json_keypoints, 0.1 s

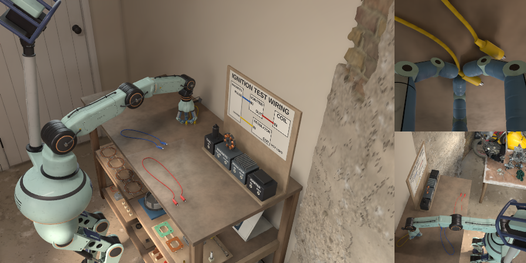R 674 92 2, 0 0 -100, -49 -87 0, 9, tips 0 -12 132, 12 6 133, -11 5 133. Base. Camera -292 -1455 1258, 45 67 -59, 83 -55 1
{"arm": {"points": [674.6, 92.6, 122.4, 681.5, 105.1, 2.4, 667.0, 79.6, 2.5], "thumb": [0.0, -11.7, 131.9], "index": [12.3, 6.0, 132.7], "middle": [-11.4, 5.2, 133.0]}, "base": [0.0, 0.0, 0.000]}

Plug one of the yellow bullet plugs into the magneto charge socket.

{"arm": {"points": [674.6, 92.6, 128.4, 679.2, 101.0, 8.4, 669.3, 83.7, 8.4], "thumb": [0.0, -8.7, 130.0], "index": [6.6, 3.3, 129.4], "middle": [-5.6, 2.8, 129.7]}}
